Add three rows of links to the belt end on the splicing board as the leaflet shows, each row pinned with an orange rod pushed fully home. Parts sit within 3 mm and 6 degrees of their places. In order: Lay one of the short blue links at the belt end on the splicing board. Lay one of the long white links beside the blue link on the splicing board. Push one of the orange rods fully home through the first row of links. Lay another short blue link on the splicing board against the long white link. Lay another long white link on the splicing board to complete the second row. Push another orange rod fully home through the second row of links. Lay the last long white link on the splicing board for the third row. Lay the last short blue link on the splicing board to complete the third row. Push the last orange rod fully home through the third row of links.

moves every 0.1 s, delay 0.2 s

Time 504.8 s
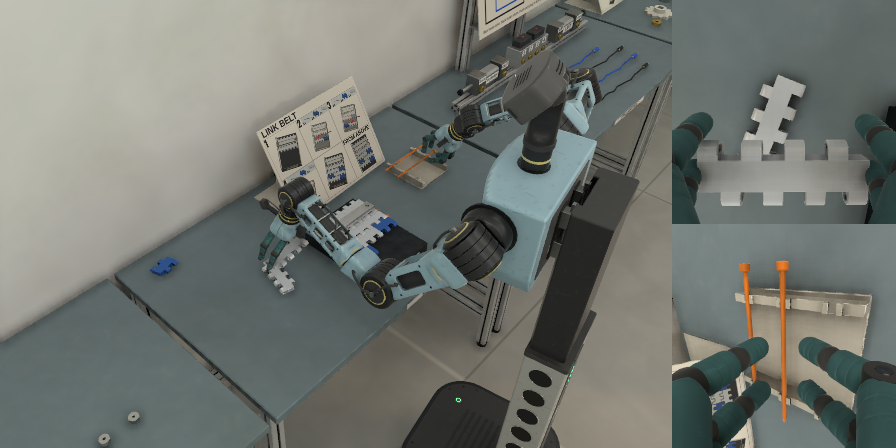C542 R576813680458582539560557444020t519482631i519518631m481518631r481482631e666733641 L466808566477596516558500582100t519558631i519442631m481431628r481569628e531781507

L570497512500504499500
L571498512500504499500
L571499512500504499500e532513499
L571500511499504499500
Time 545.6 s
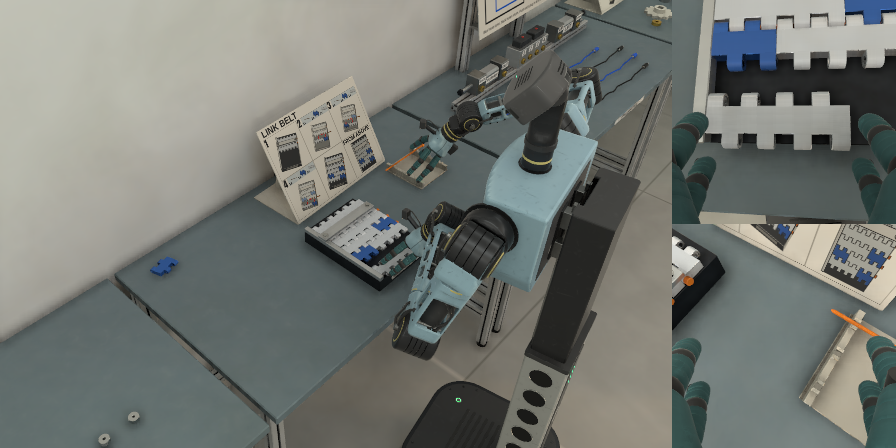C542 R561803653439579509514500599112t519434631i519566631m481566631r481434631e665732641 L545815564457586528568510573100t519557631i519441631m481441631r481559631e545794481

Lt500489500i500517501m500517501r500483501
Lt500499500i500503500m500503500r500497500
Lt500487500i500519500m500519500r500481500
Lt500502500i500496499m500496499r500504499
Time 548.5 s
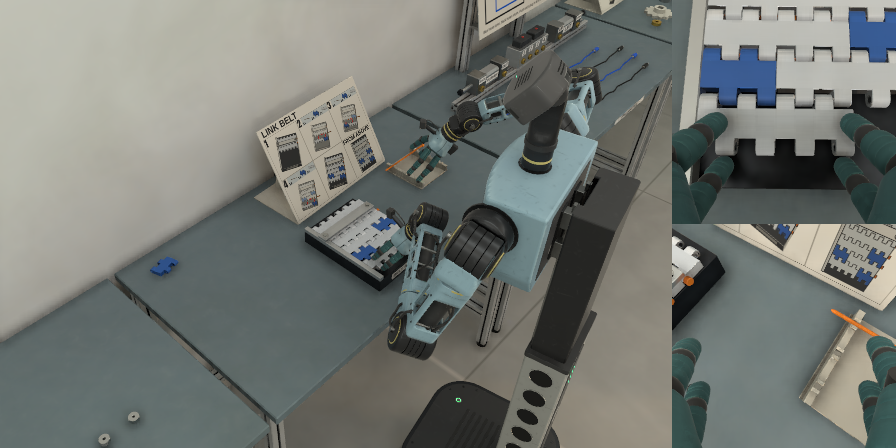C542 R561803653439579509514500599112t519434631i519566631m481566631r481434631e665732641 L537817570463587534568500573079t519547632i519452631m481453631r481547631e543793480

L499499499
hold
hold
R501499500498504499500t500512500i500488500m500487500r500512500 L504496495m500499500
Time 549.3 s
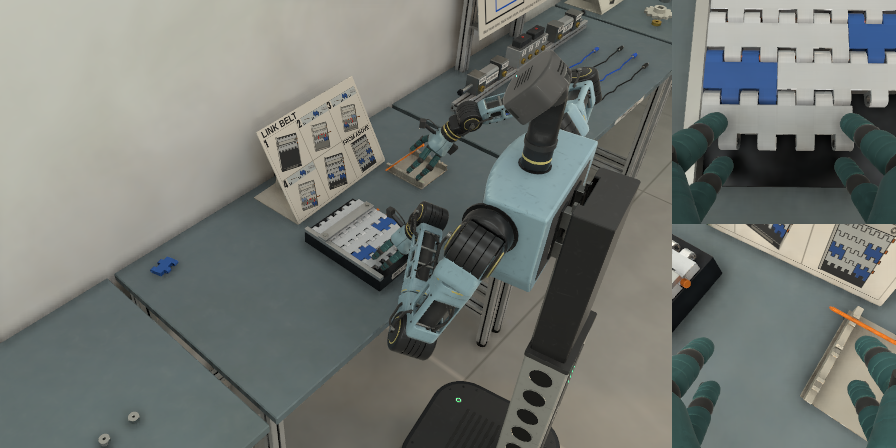C542 R561803653440580510519502598096t519444631i519557632m481556631r481443632e665732641 L538816569463587534568500573079t519547632i519452631m481453631r481548631e543793480

R504499503491521497500t500512500i500489500m500488500r500511500 L474480496501498501500e486494501
R504499504491523497500t500513500i500489500m500488500r500511500 L454487498501496502500e481491497
R505499504490523497500t500512500i500489500m500488500r500511500 L439491499502495502500e479490495
R505498503490524497500t500512500i500489500m500488500r500511500 L429494499502494503500e477489493
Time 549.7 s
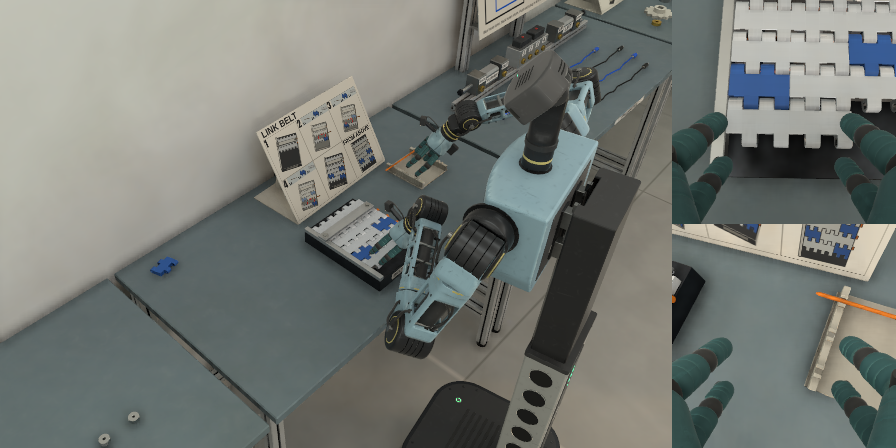C542 R562803655445582514539510592072t519458631i519546632m481543631r481454631e665732641 L534808567462586534567500574079t519547632i519452631m481452631r481548631e541793480

R505498503490524498500t500512500i500489500m500488500r500511500 L425494499503494503500e477488494
R505498503490524498500t500512500i500488500m500488500r500512500 L423496499502494504500e478487495
R505499504490523499500t500511500i500488500m500488500r500512500 L422497499502494504500e479487497
R505499504490523500500t500505500i500487500m500490500r500513500 L421498499503494504500e480486500
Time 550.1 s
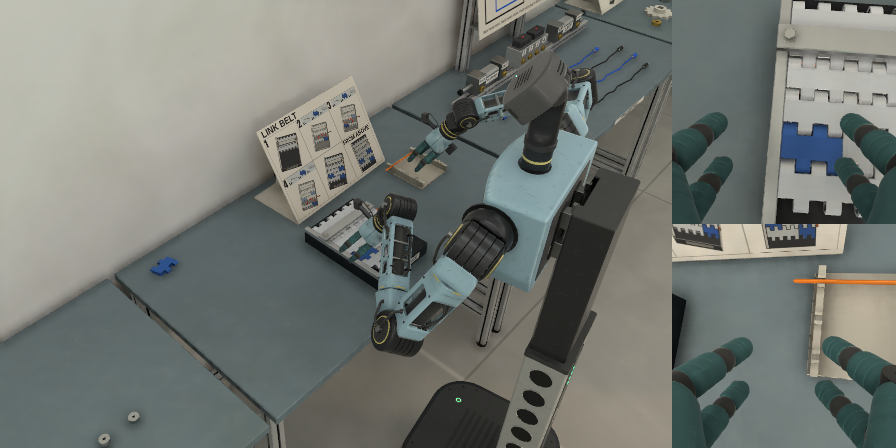C542 R564803656452586519561518577045t519472631i519533632m481530631r481466632e664733641 L512807568458585533563500578079t519547632i519452631m481452631r481548631e534789478

R506499504490523501500t500504500i500494500m500495500r500506500 L421499499503494504500e481487502
R506499504490524501500i500494500m500496500r500506500 L422499499503494504500e482486505
R506499503490524502500t500503499i500495498m500496499r500504498 L422501498503493504500e482486509
R505499503490524503500t500508497i500488496m500489496r500512496 L422502499503493504500
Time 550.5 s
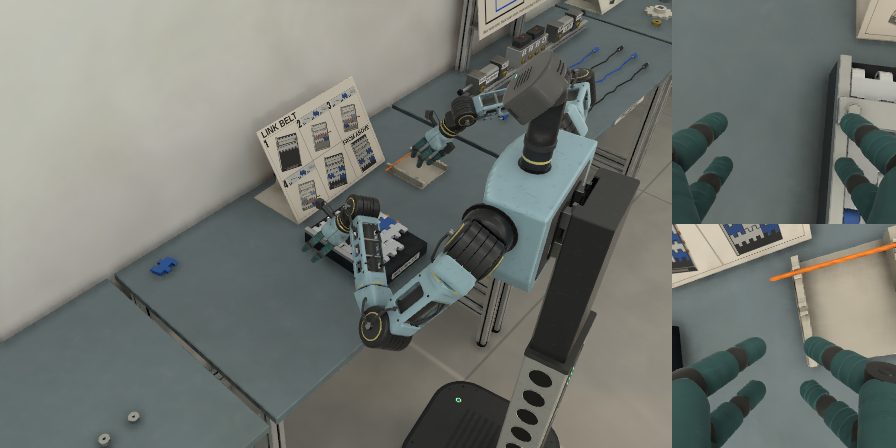C542 R566803658457588520578525557025t519481631i519522632m481520631r481478632e663733642 L487806568453582532558501582079t519547632i519452631m481452631r481548631e528785478

R506499504491523504500t500501500i500498500m500499500r500502500 L422504499503493504500
R506499504491523504500t500498501m500502501 L423506499503494504500
R506499504491523505500 L426509499503494504500
R506499503492524506500 L433510498502495504500
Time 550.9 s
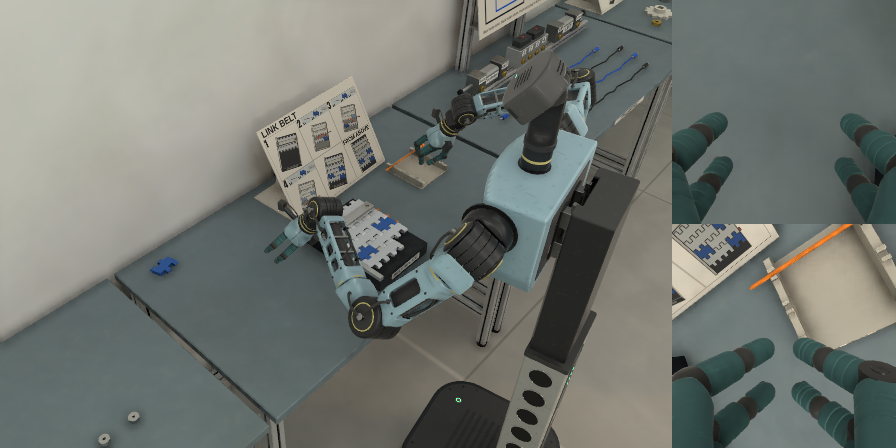C542 R568803660460589522589533531013t519485630i519515630m481514630r481485630e663733642 L462807568448580531551500586079t519547632i519452631m481452631r481548631e522781482

R506499504492524507500 L442510499502496504500
R506499504493524507500 L455508499502497503500
R506499504493523508500 L467507499501497502500
R506499503494523508500 L480504498501498502500
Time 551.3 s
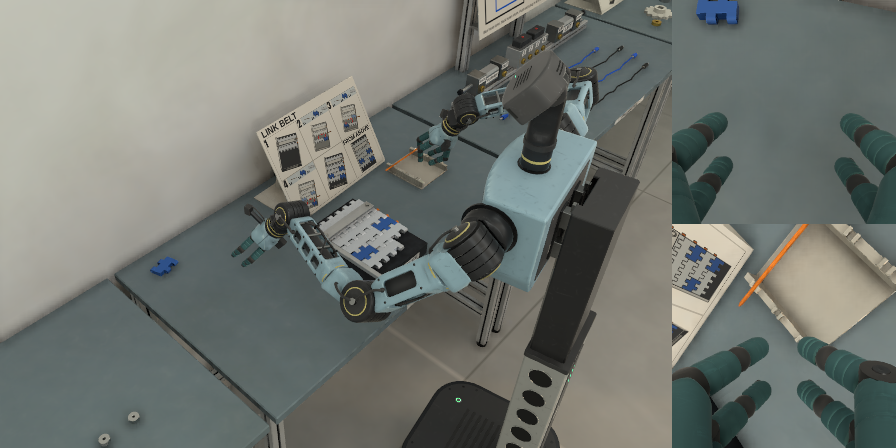C542 R569803661460588524591540504019t519482631i519517631m481518631r481482631e665732641 L441810568445578529547500588079t519547632i519452631m481452631r481548631e518775490

R506499503495523509500
R506499503495523509500
R506499503495523509500 L500500499
R506500503496523509500
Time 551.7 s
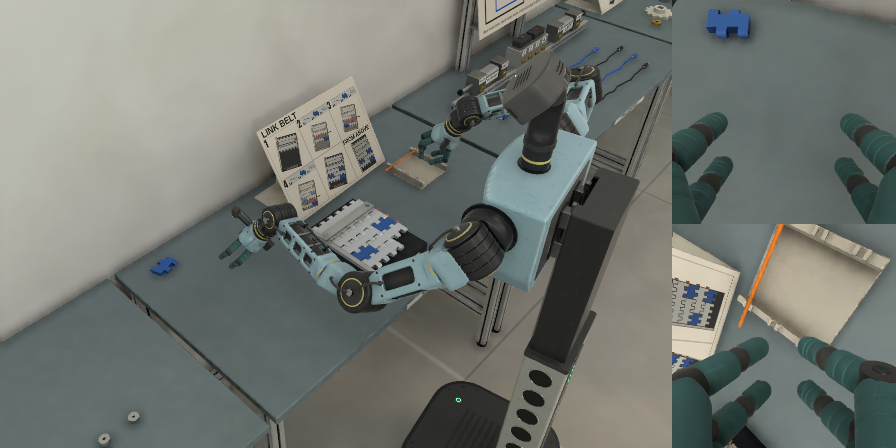C542 R571802663458586528585548478019t519482631i519517631m481518631r481482631e666731640 L434812568443577529545500589079t519547632i519452631m481452631r481548631e516773494

R506500503496523509500
R505500502497520508500
R504499502497516507500
R503499501498513505500
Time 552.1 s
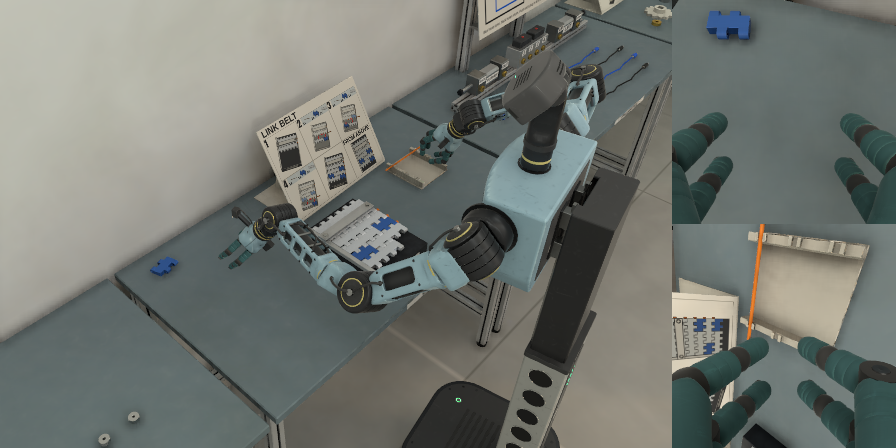C542 R573803664458584535572554456019t519482631i519517631m481518631r481482631e667730640 L434812568442577529545500589079t519547632i519452631m481452631r481548631e516773494

R503499501499510504500
R502499500499507503500
hold
hold
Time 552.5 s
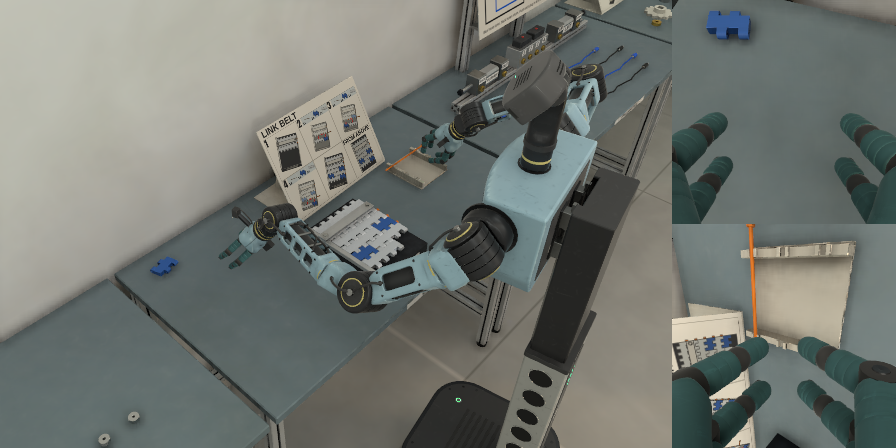C542 R574802665458582539561557445019t519482631i519517631m481518631r481482631e668729639 L434812568442576529545500589079t519547632i519452631m481452631r481548631e516773494

hold
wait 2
B506503500
B516509500
B528516500
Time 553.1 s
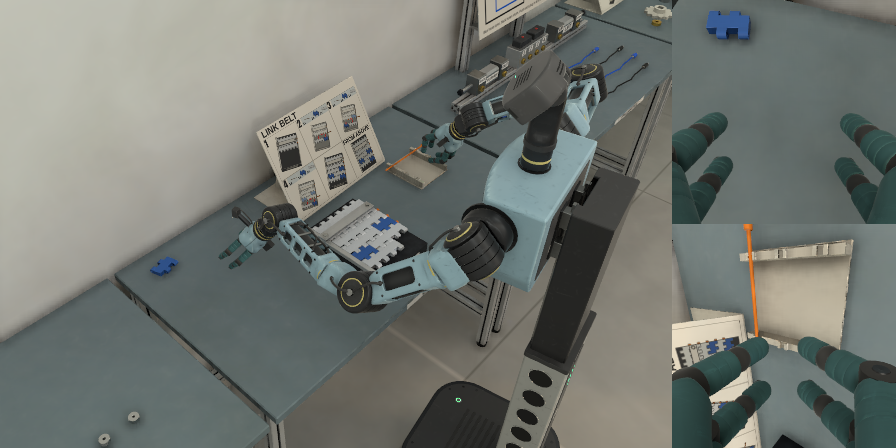C542 R574802665458582539559557443019t519482631i519517631m481518631r481482631e668729639 L434812568442577529545500589079t519547632i519452631m481452631r481548631e516773494

B538521500
B546525500
B550528500
B551529500
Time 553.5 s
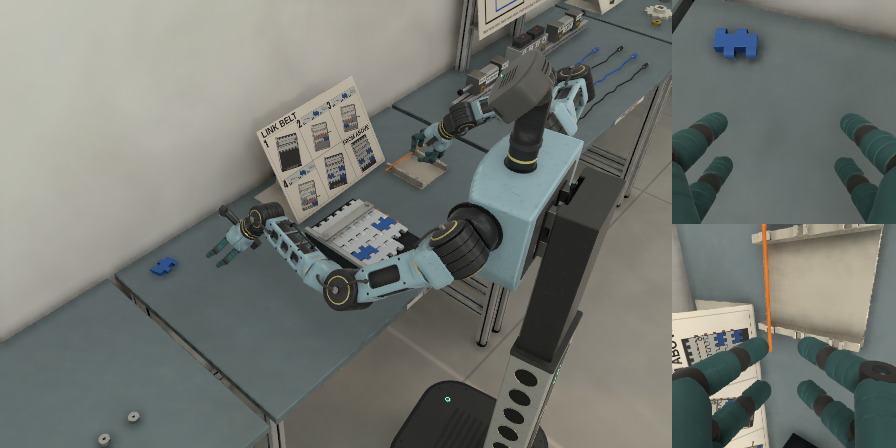C542 R563802666458582539559558444019t519482631i519517631m481518631r481482631e656729640 L423811569442576529545500589079t519547632i519452631m481452631r481548631e504772495

B550528499
B546525499
B539522500
B530517501
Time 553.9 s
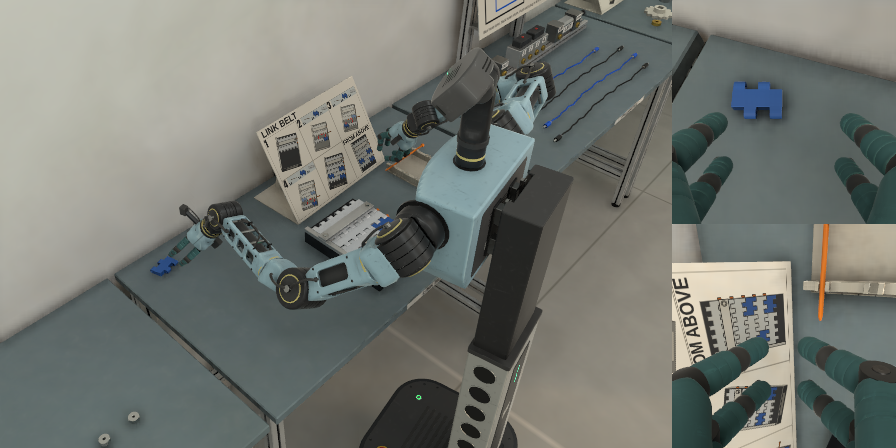C542 R537802668458582539559557443019t519482631i519517631m481518631r481482631e632729642 L398812571443577529545500589079t519547632i519452631m481452631r481548631e480773497

B519511500
B508504500
hold
hold
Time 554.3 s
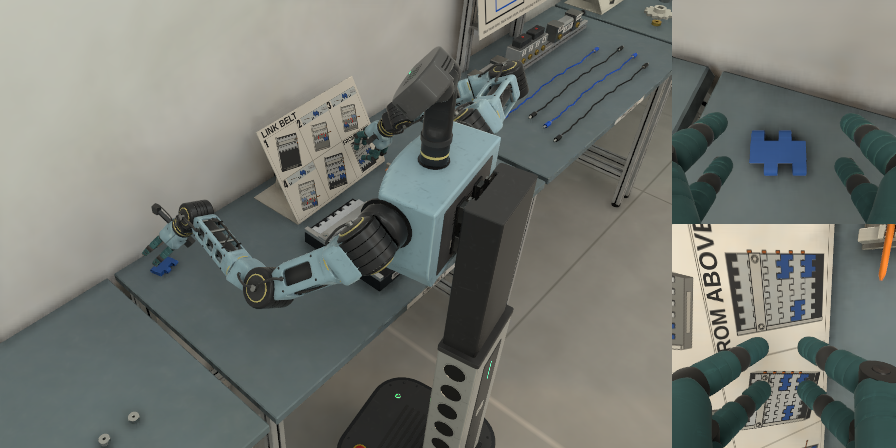C542 R521803669459582539560557443019t519482631i519517631m481518631r481482631e617729643 L382813572443577529545500589079t519547632i519452631m481452631r481548631e465773497

hold
hold
hold
hold
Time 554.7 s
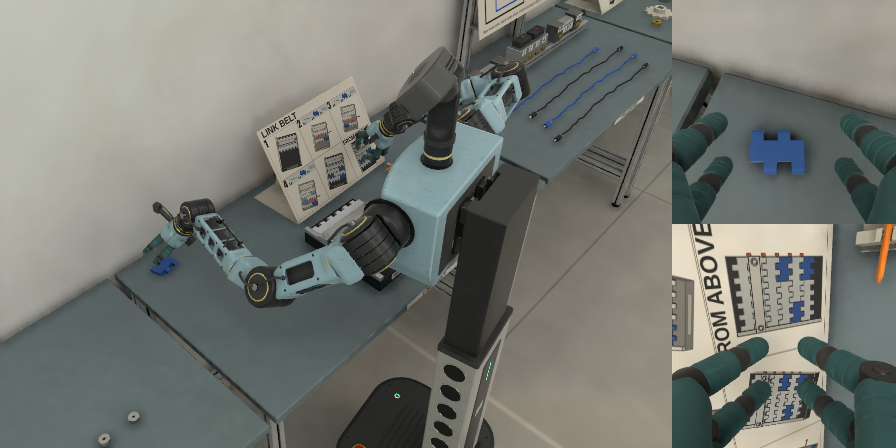C542 R523802669458582539559557443019t519482631i519517631m481518631r481482631e617729643 L384811572442576529545500589079t519547632i519452631m481452631r481548631e465773498

hold
hold
hold
hold
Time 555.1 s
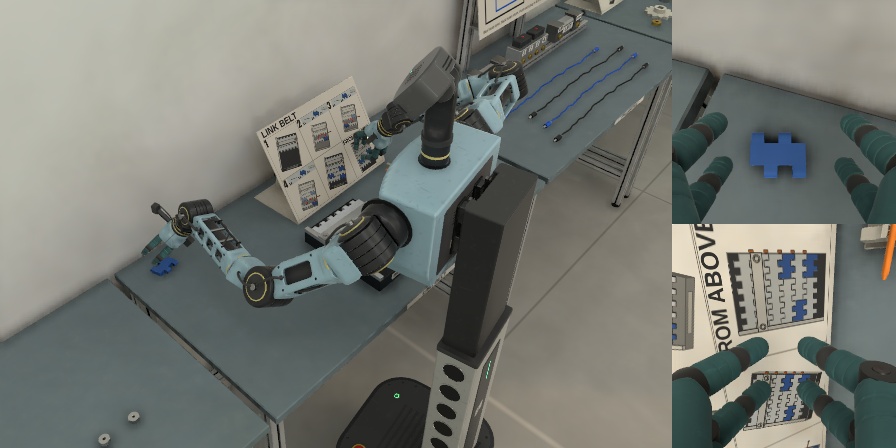C542 R522802669458582539559557443019t519482631i519517631m481518631r481482631e617729643 L383812572443577529545500589079t519547632i519452631m481452631r481548631e465773498

L500501499i500501500m500501500
L499505498t500499499i500504500m500505500r500495500
L497511498t500495500i500510500m500510500r500489500
L494520498t500499500i500503500m500504500r500496500
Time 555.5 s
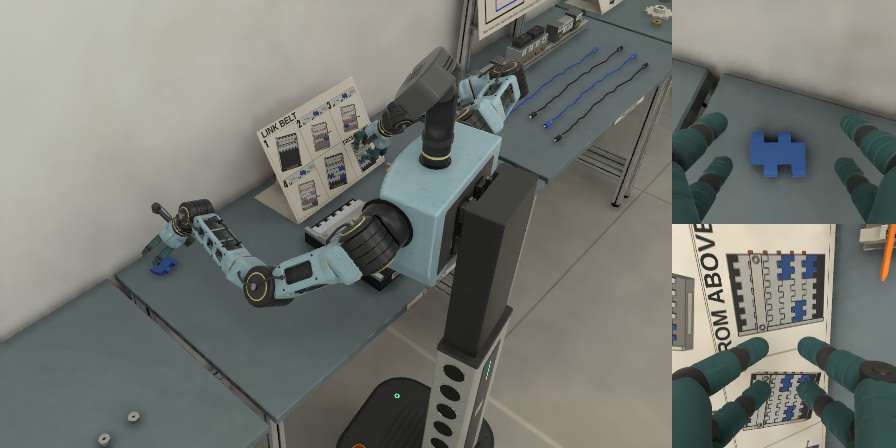C542 R522802669458582539559557443019t519482631i519517631m481518631r481482631e616729643 L383812572442577529545500589079t519547632i519452631m481452631r481548631e465773498

L492528499500499500500t500501500i500497500m500497500r500503500
L491531500
L492530500i500496500
L494524500
